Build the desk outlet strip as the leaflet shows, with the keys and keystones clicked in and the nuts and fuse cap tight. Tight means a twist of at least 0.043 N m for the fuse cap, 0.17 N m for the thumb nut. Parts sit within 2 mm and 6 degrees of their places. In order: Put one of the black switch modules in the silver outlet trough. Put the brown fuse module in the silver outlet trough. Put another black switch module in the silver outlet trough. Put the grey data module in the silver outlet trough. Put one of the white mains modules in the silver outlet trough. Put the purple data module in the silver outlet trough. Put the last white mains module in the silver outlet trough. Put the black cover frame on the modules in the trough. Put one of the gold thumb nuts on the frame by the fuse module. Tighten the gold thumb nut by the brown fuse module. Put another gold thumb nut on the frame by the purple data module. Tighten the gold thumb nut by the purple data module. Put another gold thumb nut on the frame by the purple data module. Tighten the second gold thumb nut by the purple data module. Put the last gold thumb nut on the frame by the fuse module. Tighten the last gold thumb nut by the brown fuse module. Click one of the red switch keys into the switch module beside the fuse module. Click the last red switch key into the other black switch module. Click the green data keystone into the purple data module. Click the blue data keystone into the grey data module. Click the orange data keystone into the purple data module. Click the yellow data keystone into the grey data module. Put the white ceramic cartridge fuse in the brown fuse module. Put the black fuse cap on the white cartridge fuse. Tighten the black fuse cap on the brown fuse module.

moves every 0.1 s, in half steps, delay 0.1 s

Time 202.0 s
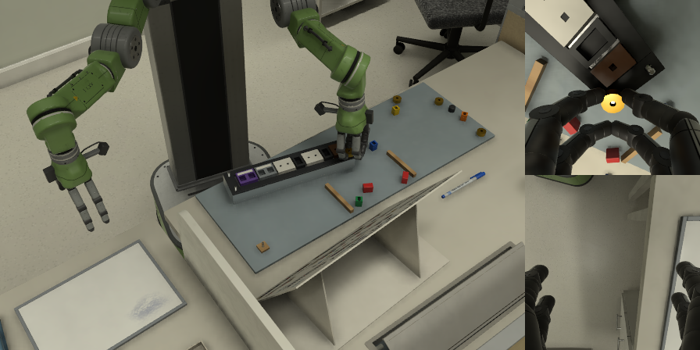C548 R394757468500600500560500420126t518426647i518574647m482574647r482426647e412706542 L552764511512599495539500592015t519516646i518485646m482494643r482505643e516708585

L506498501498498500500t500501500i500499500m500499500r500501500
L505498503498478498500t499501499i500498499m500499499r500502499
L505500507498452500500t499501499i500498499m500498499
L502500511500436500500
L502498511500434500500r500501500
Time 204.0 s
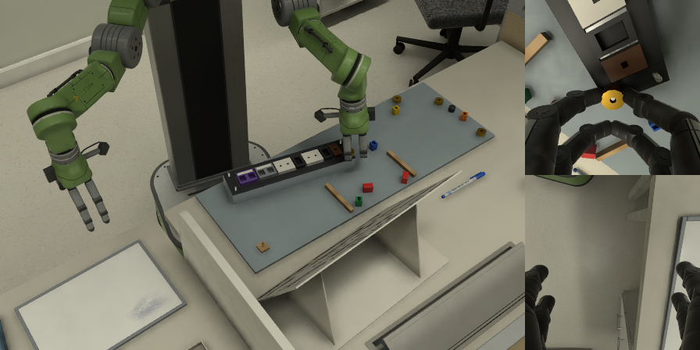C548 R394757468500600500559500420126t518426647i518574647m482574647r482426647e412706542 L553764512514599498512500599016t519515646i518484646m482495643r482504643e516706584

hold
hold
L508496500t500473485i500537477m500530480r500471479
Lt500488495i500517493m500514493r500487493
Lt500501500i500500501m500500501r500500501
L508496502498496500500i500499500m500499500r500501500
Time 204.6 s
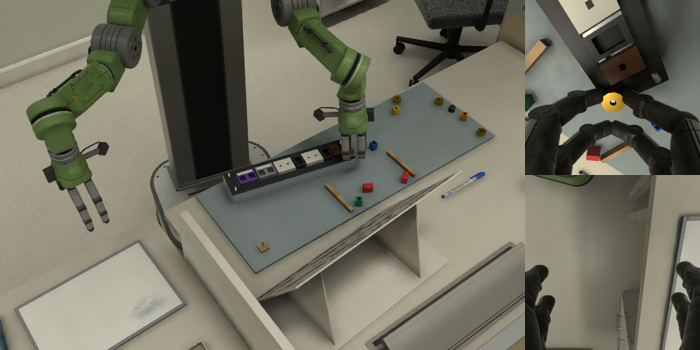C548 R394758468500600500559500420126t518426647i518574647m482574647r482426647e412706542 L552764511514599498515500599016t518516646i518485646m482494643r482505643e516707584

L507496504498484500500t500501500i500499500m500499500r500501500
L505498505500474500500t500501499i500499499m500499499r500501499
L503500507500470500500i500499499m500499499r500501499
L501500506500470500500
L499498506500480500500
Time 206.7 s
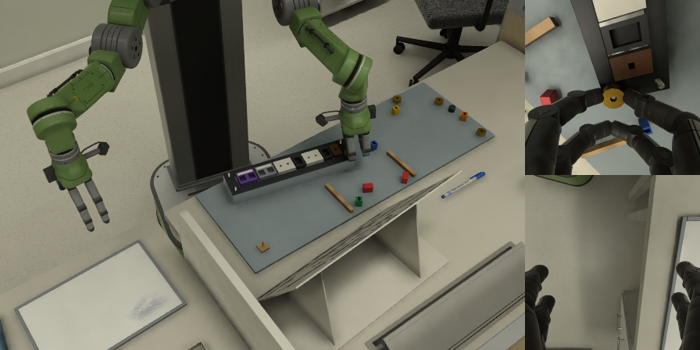C548 R394757468500600500559500420126t518426647i518574647m482574647r482426647e412706542 L553764512514599501492500600015t519516645i518485646m482495642r482504642e516705583

L500498500500522500500
L500498500500520500500
L500498500500514500500
hold
hold
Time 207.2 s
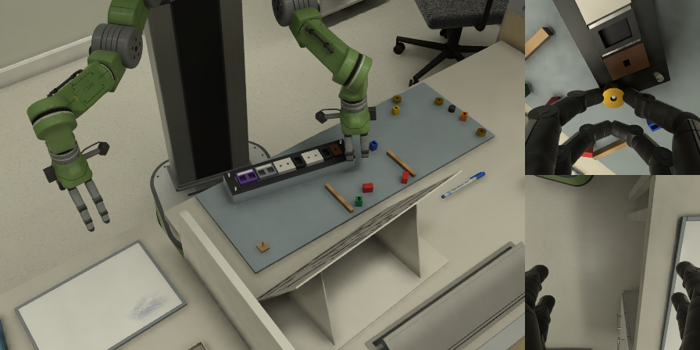C548 R394757468500600500560500420126t518426647i518574647m482574647r482426647e412706542 L553764512514599499506500600015t520516645i518485646m482495642r482504642e516706584

L500498502500508500500
L500498500500514500500
L500498500500518500500
L500498500498518500500
L500498500498514500500
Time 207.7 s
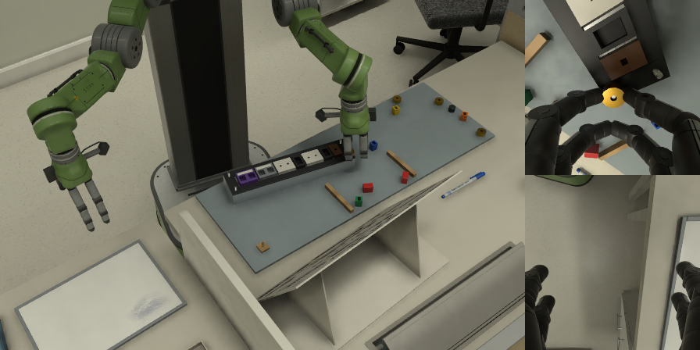C548 R394757468500600500560500420126t518426647i518574647m482574647r482426647e412706542 L553764511514599498515500599016t520516645i518485646m482495642r482504642e516706584

hold
Lt497471484i501543471
Li501543471
Lt498477489i501535480m500527483r500474483
L500498502t500492497i501513495m500510495r500490495
L500496502t501500500i500500501m500500501r500500501
Lt500501500i500499500m500499500r500501500
L500492502t500501500i500499500m500499500r500501500
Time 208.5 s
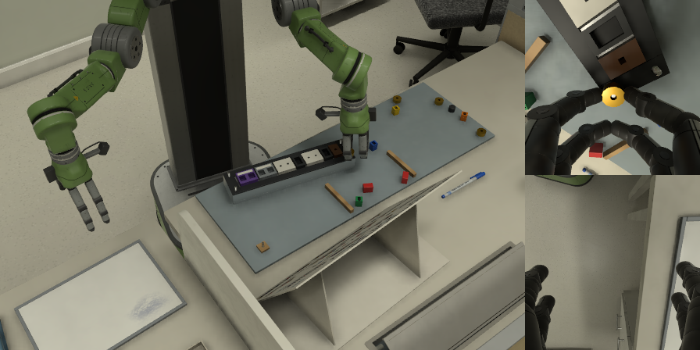C548 R394757468500600500559500420126t518426647i518574647m482574647r482426647e412706542 L553764511514599497518500598020t521518645i518482647m482492644r482506644e516707585

L509476504i500500499m500500499r500500499
L524460510500504500500t500501499i500500499m500499499r500501499
L565472521500514500500t499502500i500498499m500498500r500502500
L608494530502522500500i500497500m500491502r500511502
L633510536502530500500t498501501m500490503r500512503
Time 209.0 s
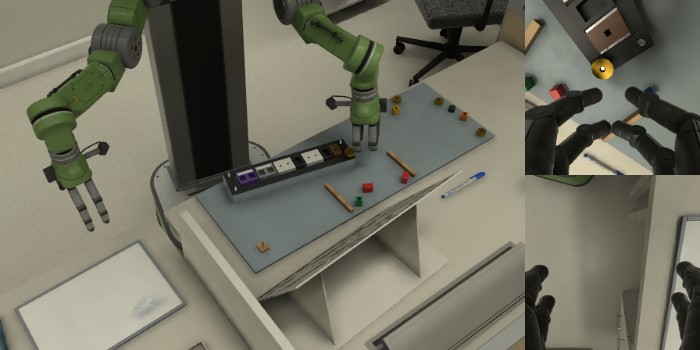C548 R394757468500600500559500420126t518426647i518574647m482574647r482426647e412706542 L565759515513599496527500596024t520520645i518481646m482490644r482509643e519705584

L638510535500534500500m500490503r500511503
L635510537500540500500t499501501r500507502
L633510536498542498500t499501501m500496501
L635510539498542498500i500499500
L635510539498542498500
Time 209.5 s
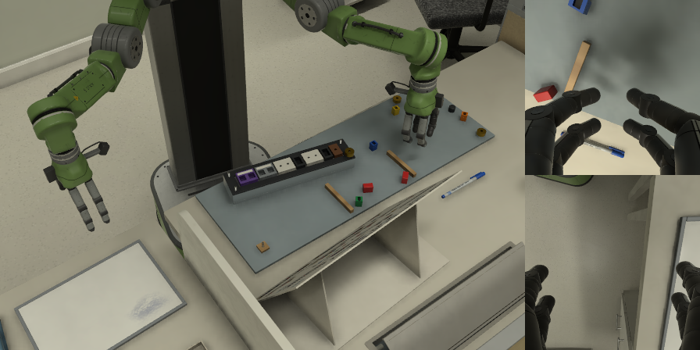C548 R394757468500600500559500420126t518426647i518574647m482574647r482426647e412706542 L600762523510599492558501581026t519522647i518479646m482479647r482520646e536706579

L635508537500542498500r500501500
L635510537501540496500
L633508536499536496500
L625510536499530496500
L596516530498520498500
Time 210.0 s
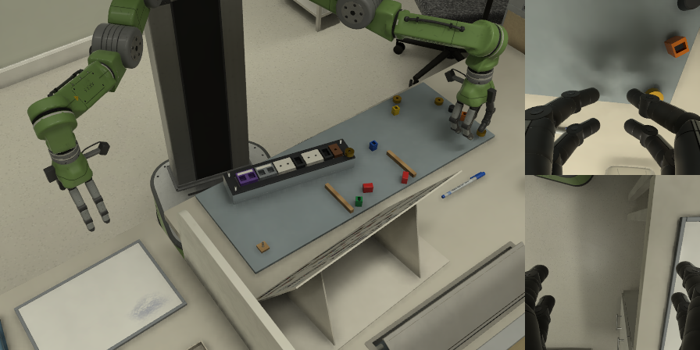C548 R394757468500600500560500420126t518426647i518574647m482574647r482426647e412706542 L631765532507599489580501560027t518522647i518479646m482479647r482521647e556701576

L561522520498512498500
L526516510
hold
L498498500
hold
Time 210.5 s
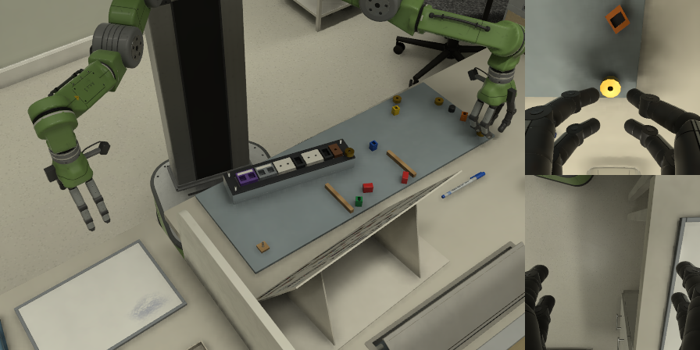C548 R394757468500600500559500420126t518426647i518574647m482574647r482426647e412706543 L642768535507599488584501554027t518522647i518479646m482479647r482521647e568695575

L498500500500500498500
L496504499
L494510499502500498500
L494514499
L496516499500498498500
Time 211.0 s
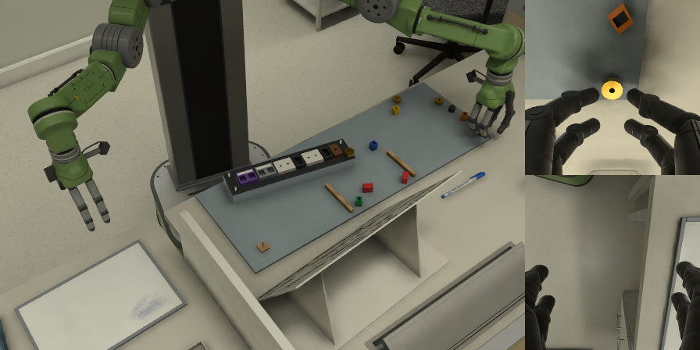C548 R394757468500600500559500420126t518426647i518574647m482574647r482426647e412706543 L641771535508599489585500553027t518522647i518479646m482479647r482521647e568696574

L498514502
L498510502
hold
hold
hold
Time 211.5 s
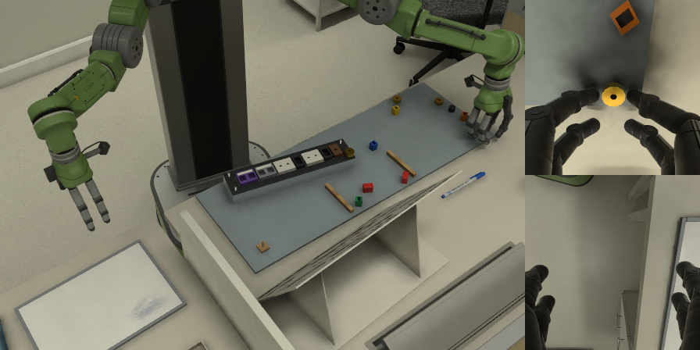C548 R394757468500600500559500420126t518426647i518574647m482574647r482426647e412706543 L641773535508599489584499554027t518522647i518479646m482479647r482521647e568697574

Lt500495500i500504500m500505500r500495500
hold
Lt500495500i500504500m500505500
Lt500499500i500501500m500501500r500499500
Lt500495498i500506498m500506498r500494498
Lt500491496i500512495m500511495r500489495
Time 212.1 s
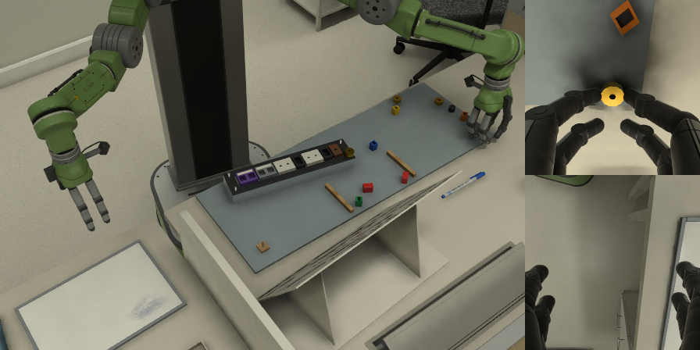C548 R394757468500600500559500420126t518426647i518574647m482574647r482426647e412706543 L641773535508599489584499554020t518517647i518481646m482484646r482516646e568697574

Lt500488495i500516493m500515493r500485493
L500498502i500516494m500511495r500489495
Lt500489496m500507498r500493498
L498498502
hold
hold
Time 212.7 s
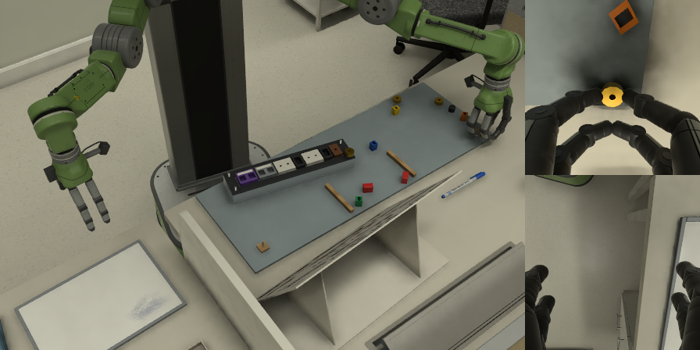C548 R394757468500600500559500420126t518426647i518574647m482574647r482426647e412706543 L641773535508599489584499554017t518516646i518483646m482494643r482506643e568697574

hold
hold
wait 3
L496478501500502500500
L490456500
L469434491500502500500
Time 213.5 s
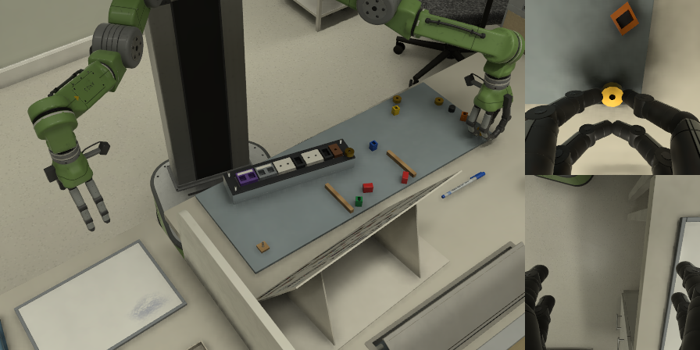C548 R395757468500600500559500420126t518426647i518574647m482574647r482426647e412706543 L641769534508599489584499554017t518516646i518483646m482494643r482506643e566697575

L444426483500504500500e454514502
Re500502498 L417436475500506500500e438520502
L398458469502506502500
L387478464502506502500
L385492464500506502500
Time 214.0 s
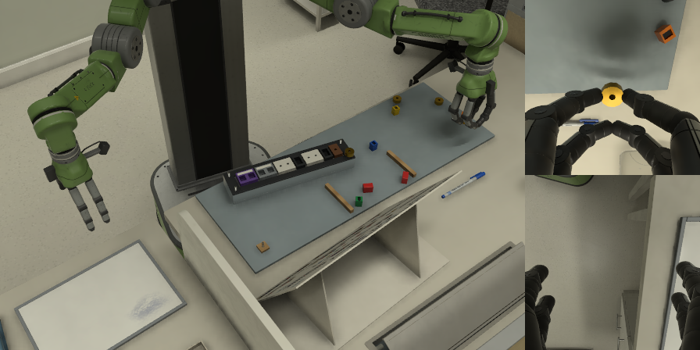C548 R394757468500600500559500420126t518426647i518574647m482574647r482426647e412706542 L620756528509599488586498550017t518516646i518483646m482494643r482506643e550702576

L383498463500508502500
L385500464502508502500
L386500462502508502500
L385500464500510502500
L385500464499510504500
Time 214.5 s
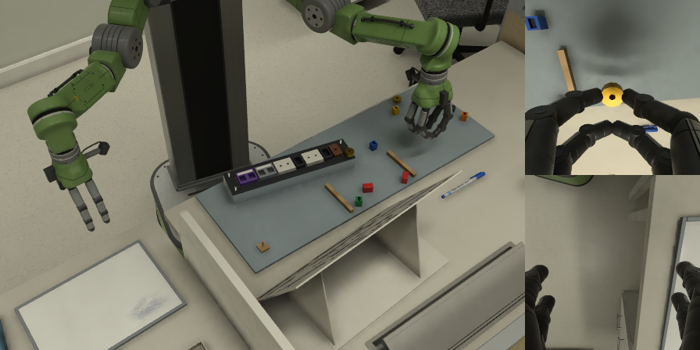C548 R394757468500600500559500420126t518426647i518574647m482574647r482426647e412706542 L592756518508599488590498544017t518516646i518483646m482494643r482506643e532706579

L385500464499510504500
L385500464500508502500
L383502463500508502500
L385502464500510502500
L385500464500510502500
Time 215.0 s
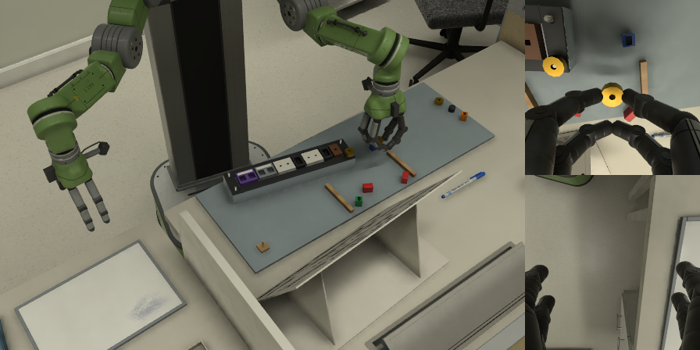C548 R394757468500600500559500420126t518426647i518574647m482574647r482426647e412706542 L565756509507599487592498538017t518516646i518483646m482494643r482506643e522707582

L385500464500510502500
L385500464502510502500
L385500464500510502500
L385500464500508502500
L385500466500508502500
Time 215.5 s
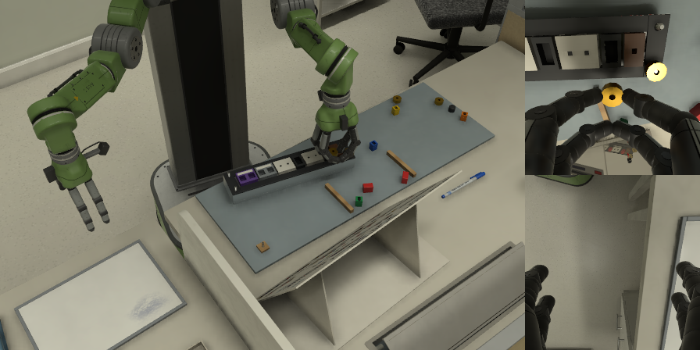C548 R394757468500600500559500420126t518426647i518574647m482574647r482426647e412706542 L533756498506599487596498530017t518516646i518483646m482494643r482506643e514706581

L387500464499508504500
L387500464499508504500e476500470
L387500466500508502500
L387498466500508502500
L389498465500506502500
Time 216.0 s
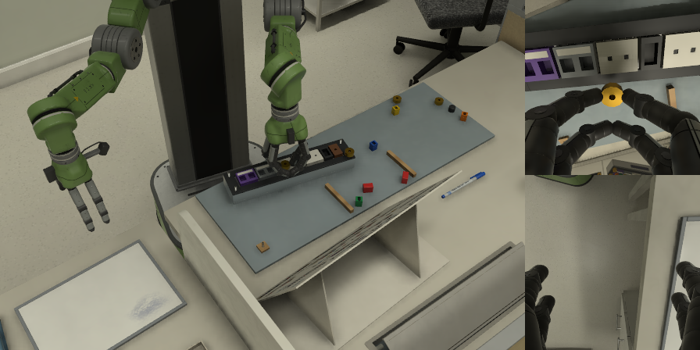C548 R394757468500600500560500420126t518426647i518574647m482574647r482426647e412706542 L504756489504599487597499523017t518516646i518483646m482494643r482506643e507705573

L387498464500506502500
L391498467
L415508475498504502500
L442516483
L473512494500502502500
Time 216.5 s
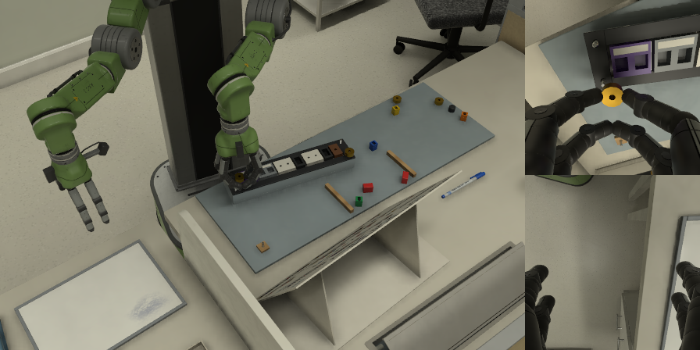C548 R394758468500600500560500420126t518426647i518574647m482574647r482426647e412706542 L480758481504599487598499520017t518516646i518483646m482494643r482506643e499702564

L492504500
hold
hold
hold
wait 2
L503500503
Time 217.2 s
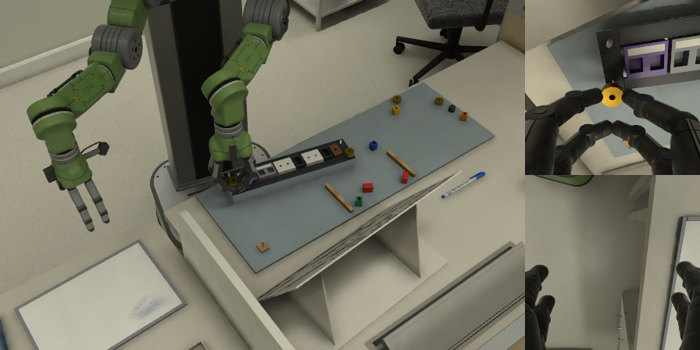C548 R394758468500600500559500420126t518426647i518574647m482574647r482426647e412706542 L479759481503599487598499519017t518516646i518483646m482494643r482506643e498702563

hold
L503498503
hold
hold
L502498502498500500500
L503500503496500499500
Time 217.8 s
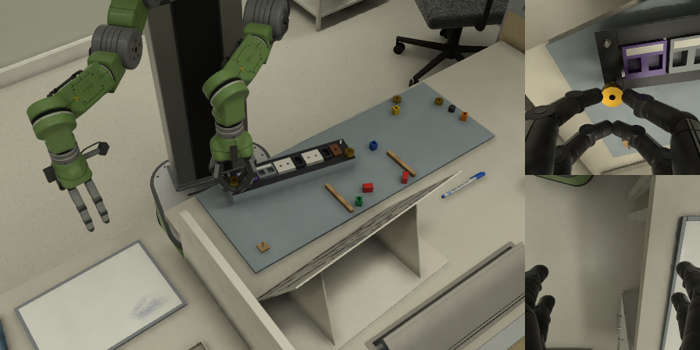C548 R394758468500600500560500420126t518426647i518574647m482574647r482426647e412706542 L480759481503599486598499519017t518516646i518483646m482494643r482506643e498703564

L505502503497500497500
L503504503
L502506502498500500500
L502508502
L502510502
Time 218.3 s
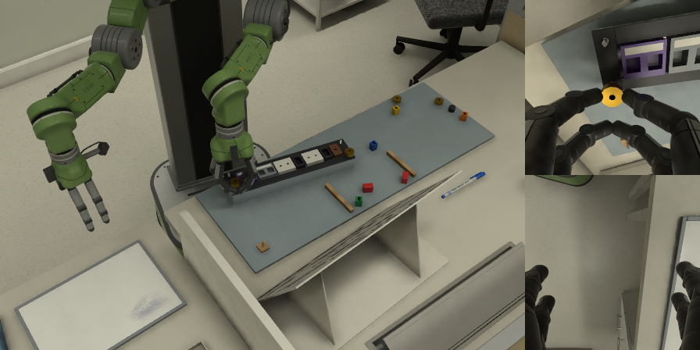C548 R394758468500600500560500420126t518426647i518574647m482574647r482426647e412706542 L480760481504599484598499519017t518516646i518483646m482494643r482506643e499704565

L502508502
L502508502
L502508502
L502506502
hold
